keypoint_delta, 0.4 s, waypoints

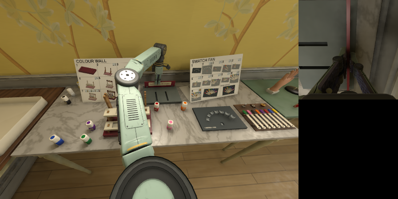R 64 472 657, 0 100 0, -6 0 100, 5. Base. Camera 547, 0 72 70, 100 0 0

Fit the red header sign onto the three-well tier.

R476406387499500505499500495 B500500500
